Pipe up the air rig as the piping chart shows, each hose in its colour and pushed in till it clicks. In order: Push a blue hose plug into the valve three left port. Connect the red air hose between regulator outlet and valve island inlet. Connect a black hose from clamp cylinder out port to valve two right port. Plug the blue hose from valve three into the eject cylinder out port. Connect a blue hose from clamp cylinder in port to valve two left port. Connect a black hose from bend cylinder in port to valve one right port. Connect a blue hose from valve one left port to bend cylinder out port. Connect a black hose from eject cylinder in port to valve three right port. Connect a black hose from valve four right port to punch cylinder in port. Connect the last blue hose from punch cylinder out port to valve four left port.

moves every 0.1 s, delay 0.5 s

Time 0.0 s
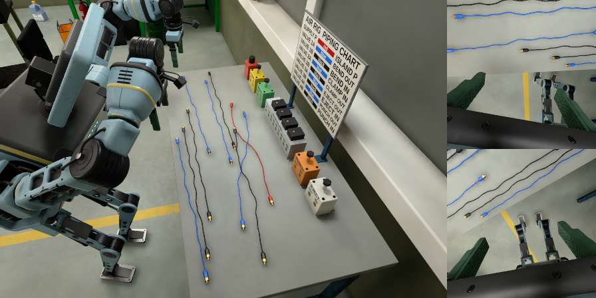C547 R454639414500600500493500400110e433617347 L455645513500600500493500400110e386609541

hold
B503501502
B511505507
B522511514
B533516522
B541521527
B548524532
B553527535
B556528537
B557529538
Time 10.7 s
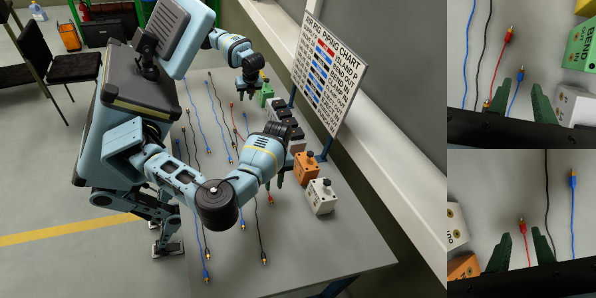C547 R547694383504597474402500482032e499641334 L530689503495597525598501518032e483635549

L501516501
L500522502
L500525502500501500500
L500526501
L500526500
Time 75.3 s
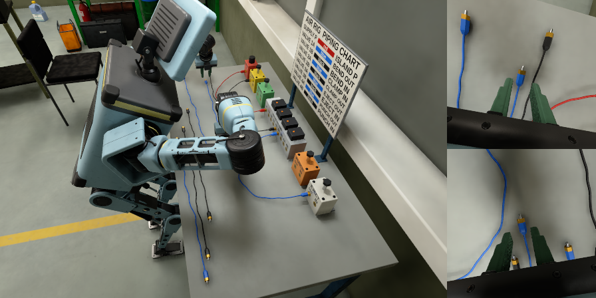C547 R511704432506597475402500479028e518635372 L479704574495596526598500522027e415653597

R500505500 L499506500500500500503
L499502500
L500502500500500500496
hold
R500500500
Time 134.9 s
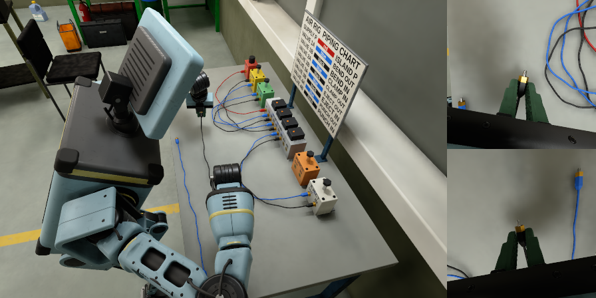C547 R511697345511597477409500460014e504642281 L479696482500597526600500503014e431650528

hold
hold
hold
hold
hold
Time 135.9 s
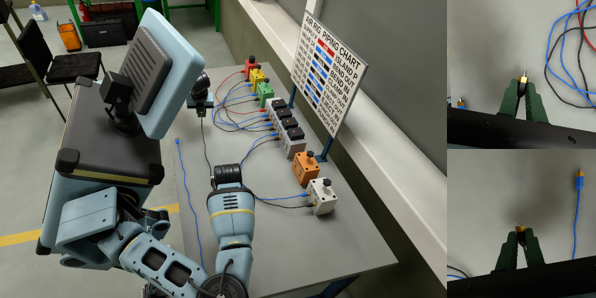C547 R512697345510597477409500460014e504642281 L479696482499597526600500503014e432650528

R504496503500497500500 L506496498500503500500
R509491507500494500500 L513491496500506500500
R516486511500491499500 L520486494500510500500
R521482514500488499500 L526482492500513499500
R525479517500485499500 L532480490500515499500
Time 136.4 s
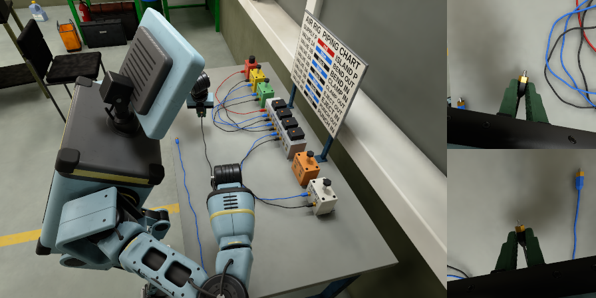C547 R512697345510597477409500460014e504642281 L479696482499597526600500503014e432650528

R527480519501484499500 L536480488500516499500
R528482521501483499500 L538483488499517499500e521481486
R529485521501483499500 L538486488499517498500e518481487
R529488522501484498500e506494517 L538488487500517498500
R530491523501484498500e506493518 L538491486500517498500
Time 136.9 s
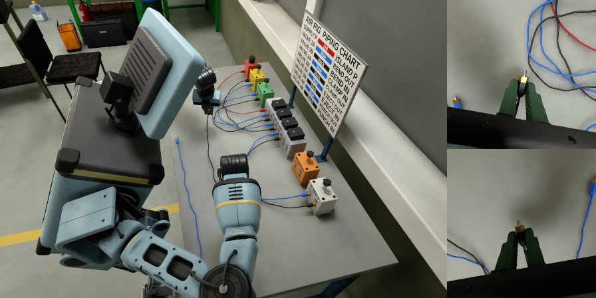C547 R522688352516597480420501440014e506639286 L493687478506597525598499480014e441647524

R532491524502483499500 L541492486499517498500
R533495523502483499500 L543496486499517498500
R534496523502483498500 L544497484499517498500
R533496523502483499500 L543497483499517498500
R530497524502484499500 L540497484498517498500
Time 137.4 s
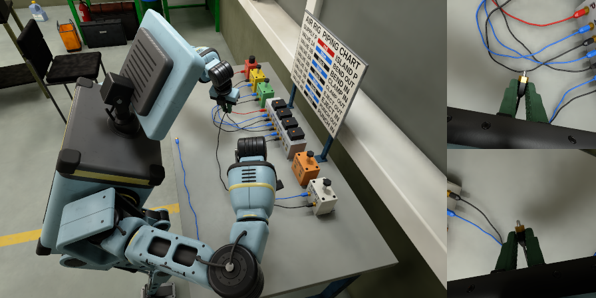C547 R537681363523596487440503420014e510635295 L512680471515596522588497452014e453640516

R525498526502484499500 L537498484498517498500
R518500527502483499500 L531501481498517498500
R511502527502483499500 L526504476498517498500
R506509527503484499500 L521511470498517498500
R504517527503484500500 L517518465498516498500
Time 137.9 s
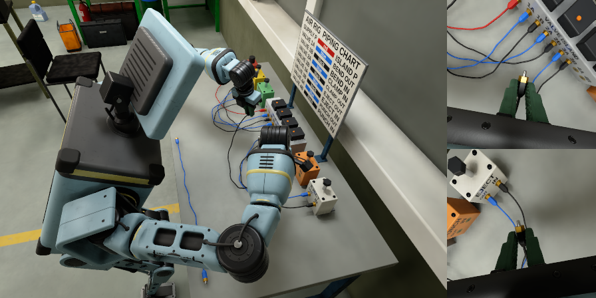C547 R555678376526596498468507405014e514636306 L535678463523597513568494427014e466640506

R504524528503484500500 L515523465498515498500
R504528528503484500500 L515527468497514499500
R505534523502487500500 L516533477498512500500
R506537518501491500500 L517536485499509499500
R508533511501495499500 L515532492499505499500
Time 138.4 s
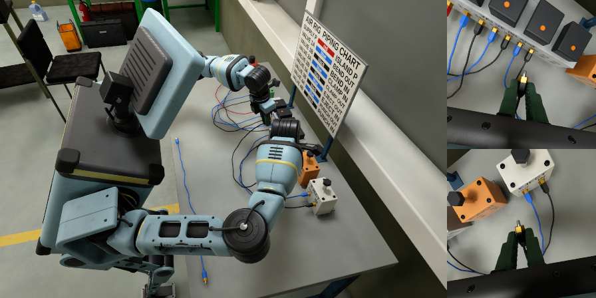C547 R561682391526596510499511401014e516640316 L549683448528596501541489409014e475644495

R510526506501498499500 L512526497500503500500
R511517503500499500500 L510518500
R509511502 L508512502
R506504501 L505506502
R502501500 Le499497501
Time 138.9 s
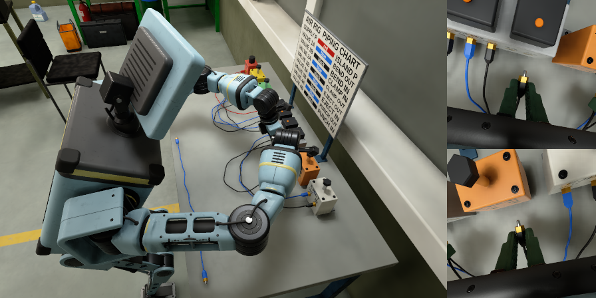C547 R565700403523596518520514403014e518651323 L558700437528596493522486404014e481655487

hold
hold
hold
hold
hold
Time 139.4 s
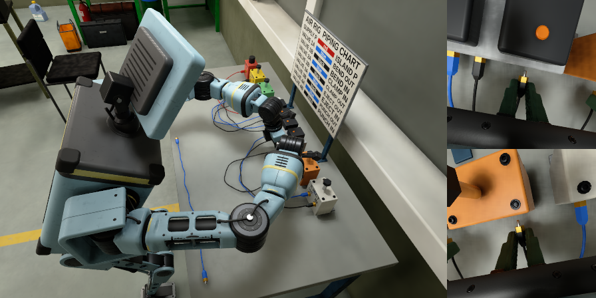C547 R569705403523596518521514403014e518654326 L561706437528596493521487403014e482657484

L499499500
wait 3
L501500500
R501500501
R503500501 L502500499
R503501501 L503499500
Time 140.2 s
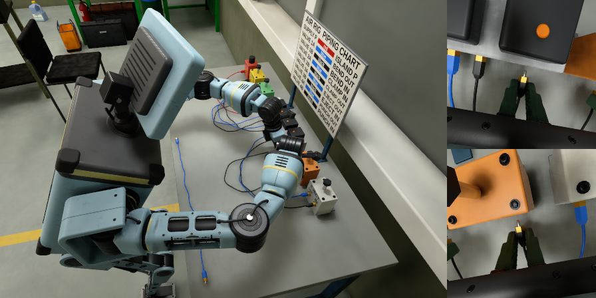C547 R569705403523596518521514403014e518654326 L561706437528596493521487403014e482657484

R504501500 L504499500
R505501500 L504500500
R504500501 L504500500
R504500501 L504500501
R505501501 L504500501
R506501501 L506499500
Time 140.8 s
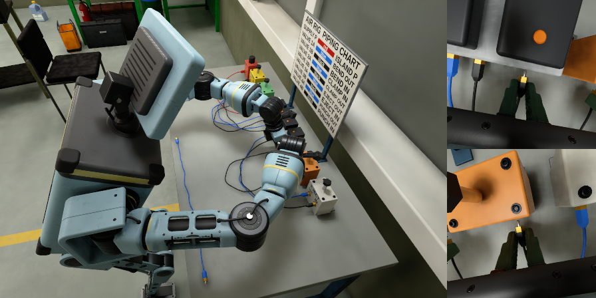C547 R570705404522596518521514403014e518654327 L562705437528596493521487403014e483657483

R506501501 L507499500
R507501502 L507499500
R509501502 L508499501499500498500
R510501502 L509499501
R509501502 L510499501
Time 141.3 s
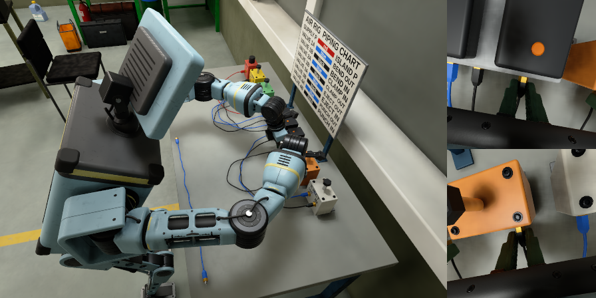C547 R572705404522596518521514403014e518654329 L564706438527596493522487403014e483657481

R509501502 L509499501
hold
R510501502 L509499501
hold
hold
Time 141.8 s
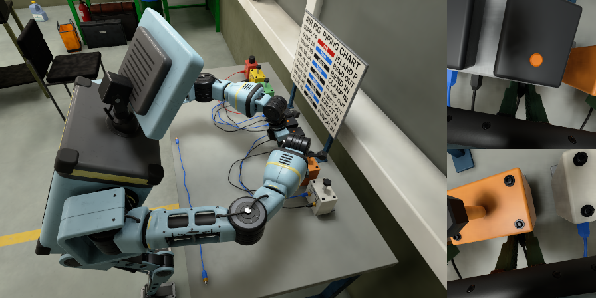C547 R573705404521596518521513403014e518654331 L565706438526596492522486403014e484657480

R507501501 L506499501
R503501500 L503500500
R500501500 L500500500
R498501499 L498499500
L498499499
R498500499500500500500
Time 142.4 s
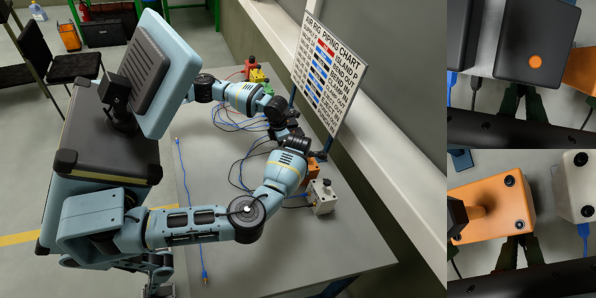C547 R573705404521596518521513403014e518654331 L565706438526596492522487403014e484657480

hold
hold
R497500499500500501515 L498499500500500500514
R497500499500500501507 L498499499500500500507
L498499500
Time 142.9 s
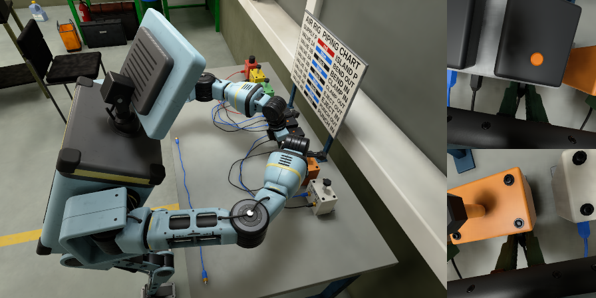C547 R573705404523595519521514403014e518654329 L565706438528596492521486403014e483658482

R500500500
hold
hold
hold
R499493499 L499492500e500492500
R497485497 L496484501
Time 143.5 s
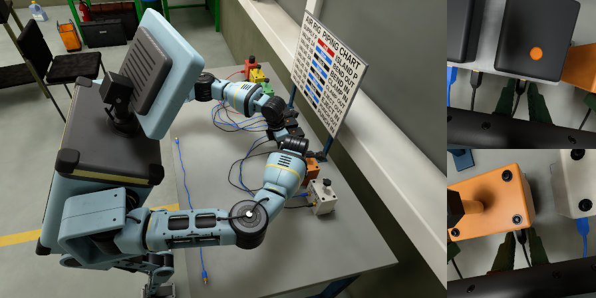C547 R572705404522596519521514403021e518654329 L564705438529596492521486403021e483658482

R491479492500501499500 L489479503500499500500
R484480487499504500500 L479481505501497501500
R476482481498509500500 L469484507502492501500
R469489477498513500500e497486471 L462490509502487501500
R469493476497516500500 L459494510502484501500e485492524
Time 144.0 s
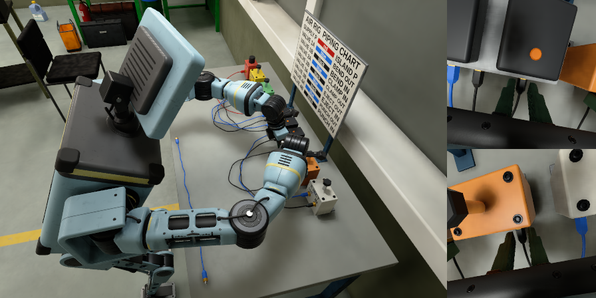C547 R571701403522596519521514403021e518652328 L563701438529596492522486403021e483655483

R471494477497517501504 L460496510503483502505e486491520
R472495478498517501500 L460496511502482502500e487493518
R472500476498517501500 L460498510502482502500e487496517
R474499476498517501500 L463497510502483501500
R476500476498517501500 L466499510501483502500
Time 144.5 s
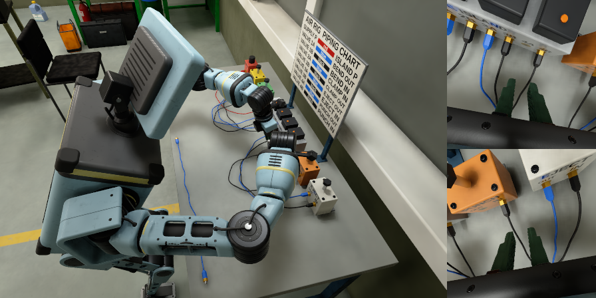C547 R558694393526596511503511401021e517645315 L547695442528596500538489408021e476651495

R478502475497517501500 L466501511500482502500
R480500475498517501505 L466501512500482502500
R479499476498517501500 L467500513501483502504
R479499477498517501503 L468500514501483502500
R481501477499517501500 L469500515500483501500e485497513
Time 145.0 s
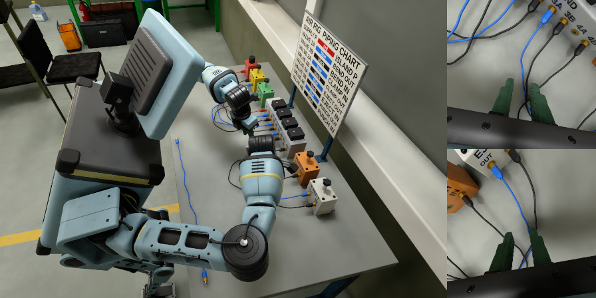C547 R542693379527596498468507406025e515643305 L524693448523596513569493428026e469648504

R482502476499517501500 L470501516500483501500e483495514
R482503476499517501500 L471501517501483502500e483490513
R482504477499517501500 L471503517500483502500e482490512
R484504477499517501503 L473504517500483502500e482496512
R485502477499517501504 L474503517500483502505
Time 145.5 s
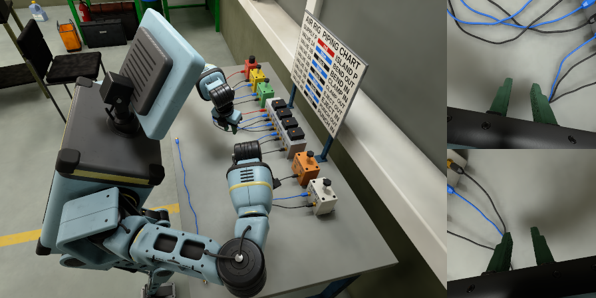C547 R531693366524596487439504421030e512642297 L506693456516597520589495454030e461648512

R485504477499517502500 L476504517500483502500
R486504478499517501500 L477505518501483501497
R488505478500516501500 L479505519501483501500
R490507478500516501500 L480506519500483502500
R493507481500514501500 L484505516500485502500
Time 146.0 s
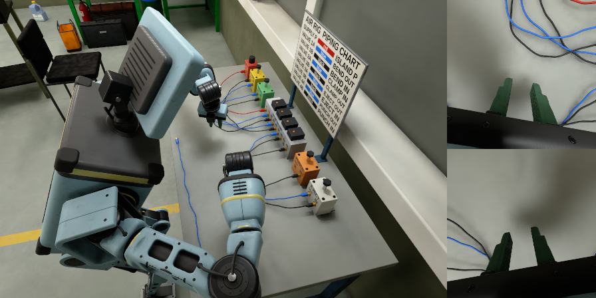C547 R523695354518596480419503442032e508642288 L493694465507597524598497482035e451645519

R495505485500512501500 L488505513501488501500
R497503489500509501500 L492504509501492500500
R498502492500506501500 L495502507500494500500
L498501504
R500501499
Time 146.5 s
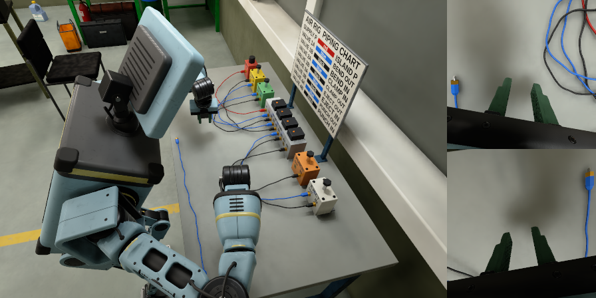C547 R517698342509597476405501469032e503645279 L481697475497597525599500514032e440648525

hold
hold
B499499500
B492496500
B479490501
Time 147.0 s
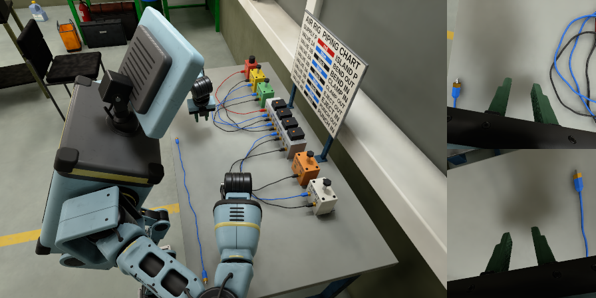C547 R516699339505597475402500479032e501646276 L479699478494597525597500523032e437649526

R498499499500500499500 B465484501
B455479501
B451477501
R500500499 B454479501
B463483501
B476489501
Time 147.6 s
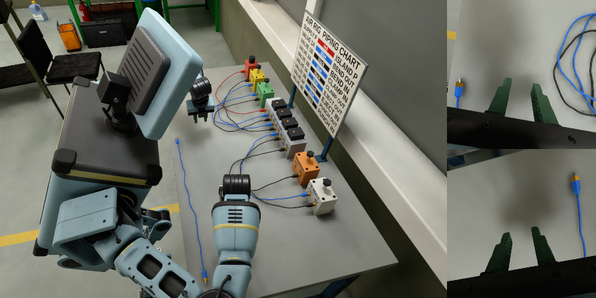C547 R509699334505597475402500478032e494646271 L472699473494597525597500523032e429649521

B490495500
hold
hold
hold
hold
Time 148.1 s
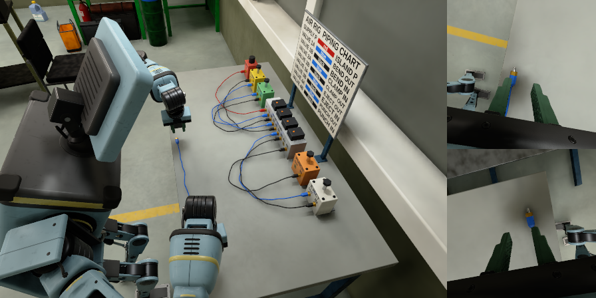C547 R490699319506597475402501478032e475646256 L452698458495597525597499524032e410649506

hold
hold
hold
R499505498500500500503e500507498 L500506501500500500503e500507501
R498511496500499500497 L499512502500499500497
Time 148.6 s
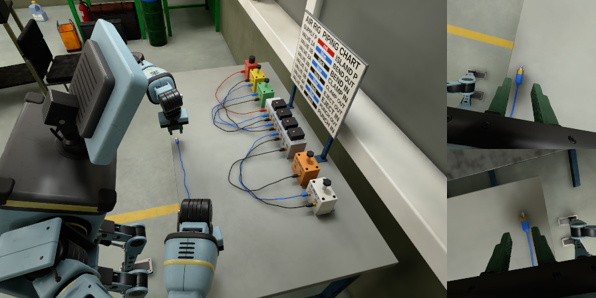C547 R490699318506597475402500478032e475646256 L452699458494597525597500523032e410649506

R498516496 L499516502
R500518497 L500519502500499500494
R499523498 L499523502
R500522499 L500522501
R500518499 L500518500
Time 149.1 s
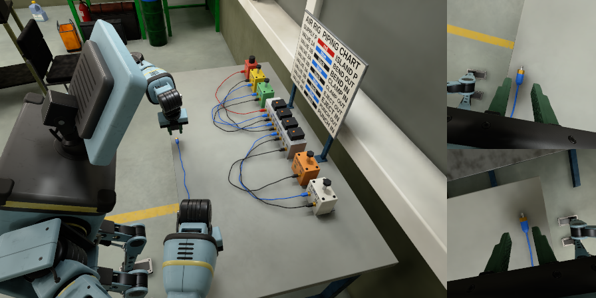C547 R489701318506597475402500478034e475648255 L452701458494597525597500524035e409651506

R500513499500500500503 L500512500
L500506500
R500502500
R500500500500500500496
R500500500500500500468 L499500500500500500472
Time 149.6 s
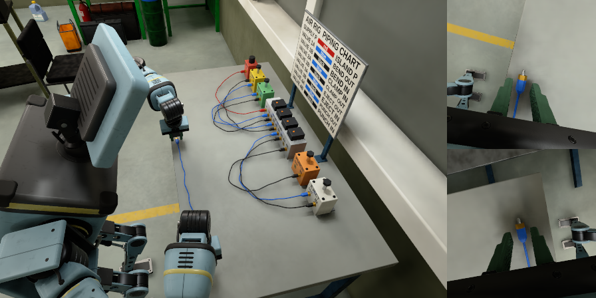C547 R489712316506597475403500477029e475653254 L452712459493597525597500525028e409656506

hold
L500500500
hold
hold
hold
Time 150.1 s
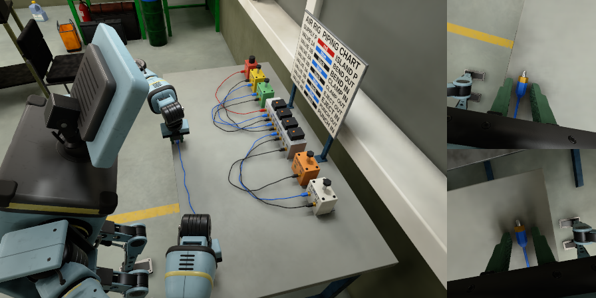C547 R489714316506597475403500477025e475654254 L452714459494597525597500525028e409657506

R502480503500497500500 L502481498500503500500
R504460506500493500500e502480505 L505461496500507500500
R505458509500489500500e503478506 L507458495500512500500
R506466509500486501500 L508466495500514500500
R504481506500490501500 L506481497500510500500
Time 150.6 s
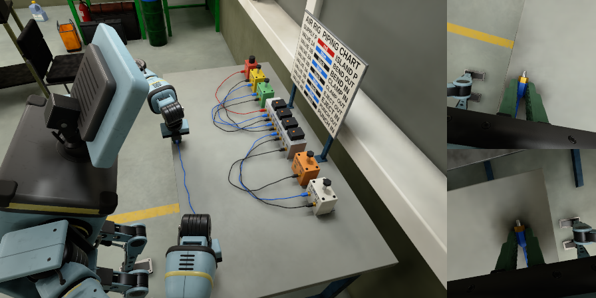C547 R489714316506597475403500477014e475654254 L452714459494597525597500525014e409657506

hold
hold
hold
hold
hold
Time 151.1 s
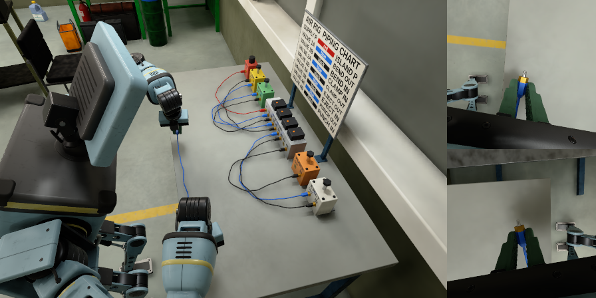C547 R491696320510597477409500460014e476646256 L455696456499597526600500506014e411649505

L501500500
hold
hold
hold
hold
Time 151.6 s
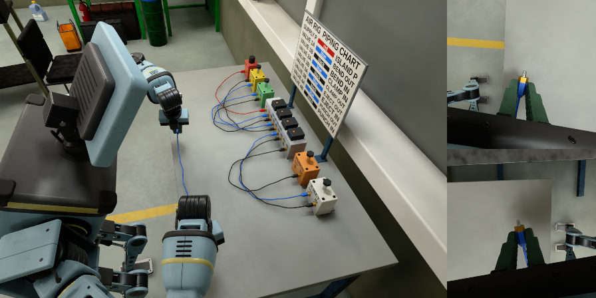C547 R491696320510597477409500459014e476646256 L455696456499597526600500506014e411649505

B504502500
B515506500
B529512500
R504501502499500500500 B540517500
L503503503 B547520500
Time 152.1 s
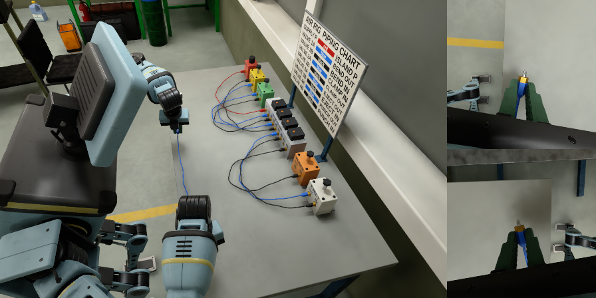C547 R491696320510597477409500459014e476646256 L455696456499597526600500506014e411649505

B549520500
B543518500
B532514500
B518508500
hold
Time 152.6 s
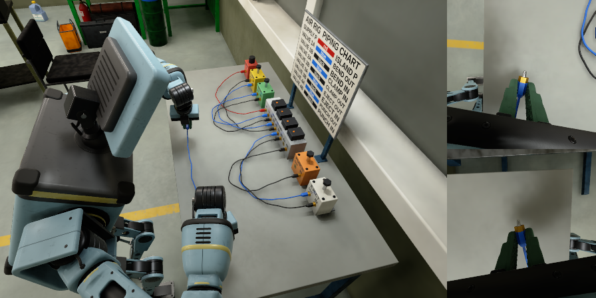C547 R506696331511597476409500459014e490646267 L470696467499597526600500506014e426649516

R497499498
hold
hold
hold
hold
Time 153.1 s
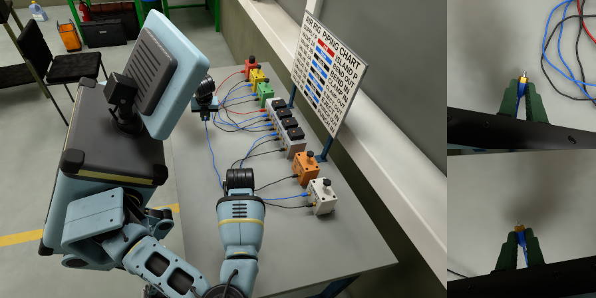C547 R520696341510596476409500459014e504646277 L483697477498597525600500506014e439649525

hold
hold
hold
hold
hold
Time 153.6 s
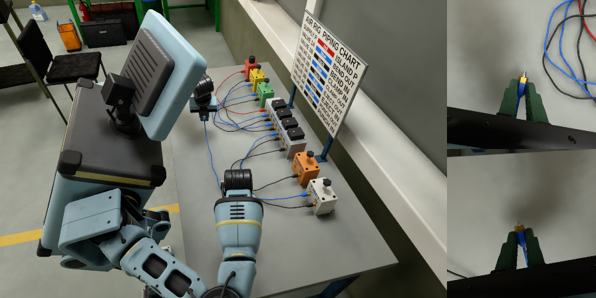C547 R519696340511597476409500459014e503646276 L482697476499597526600500506014e438649525

hold
hold
hold
hold
R504496504500497500500 L505496499500503500500e503493498
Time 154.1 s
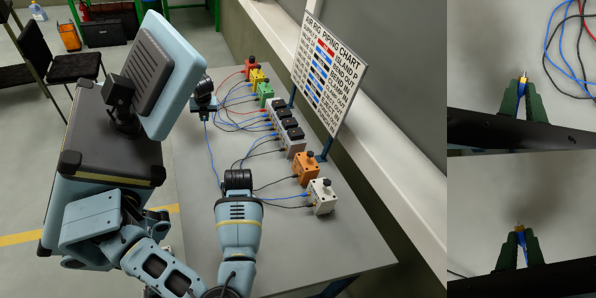C547 R519696340511597476409500459014e503646277 L482696476499597526600500506014e439649525

R508491508500494499500e503496504 L512492497500506500500e506487496
R513486514501490499500e504486510 L519486496500510500500e511487494
R517482518501487499500e505481514 L523482495500513500500e513490493
R521479522501485498500e507484516 L528479494500515499500e515486491
R523481524501484498500e508490517 L532480493500516499500e515482489
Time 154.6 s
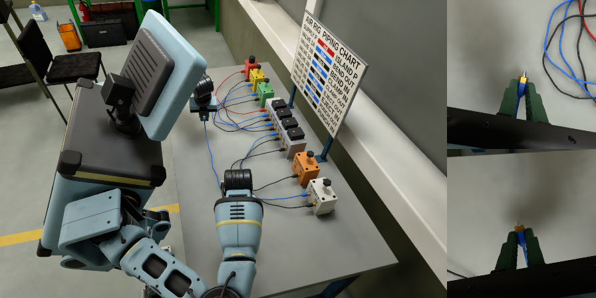C547 R519695341511597476409500458014e503645277 L483696476499597526600500504014e439648525

R525484525502483498500 L534483492500517499500e516484488
R525486526502483498500 L535486492500517499500e517491488
R525488528503483497500 L536488492500517499500e517494488
R525493529503483498500 L536492492500517499500e518497487
R528494530503483498500 L538491492500517499500e518498487
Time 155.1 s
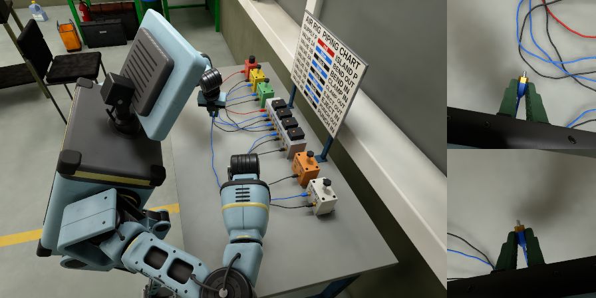C547 R531685352519597482425503434014e507638285 L499686473507597525597499476014e446640520

R529495529503484497500 L540491492499517499500e518498486
R529496529504484498500 L540494492499517499500e518499485
R529496530504483498500 L539496491500517498500e518500484
R525496531504483498500e508509520 L538497489500517498500e518500483
R519498532505484498500e508511521 L535498488499517499500
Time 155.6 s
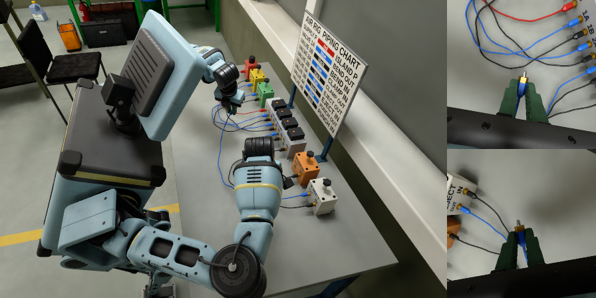C547 R544680366526596493447509415014e511636295 L517680469514597522586499449014e457637512

R513499534505484498500 L531500486499517499500
R507503535505483499500 L526503484499517499500
R503508538506484499500 L521508479499517498500
R502517539506484500500 L516516475499517499500
R502523538506484500500 L514524472499517499500
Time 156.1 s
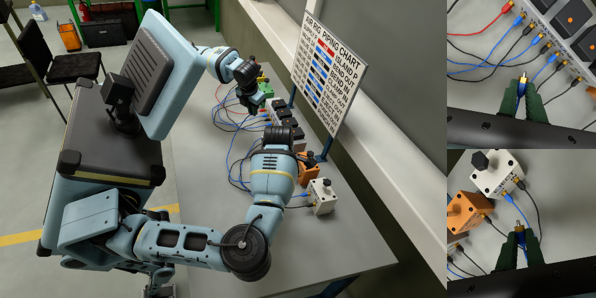C547 R558678383529595509476517404014e516639307 L538677463522597514565497424014e467636503

R503528535506486500500 L514529472498516499500
R503533528505489500500 L514534478499513499500
R504536521503491500500 L514536487499510500500
R507533512501494500500 L513533494499506500500
R509528507 L512527499
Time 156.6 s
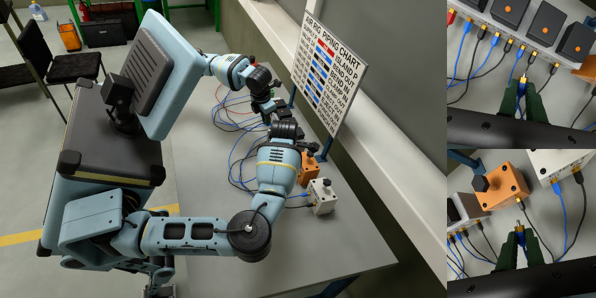C547 R560686406523593529509528404014e519646318 L550686449526596503534494406014e474642495

R510519503 L511519501500501499500
R509511502 L509512502
R505505501 L505505501
hold
R500500500
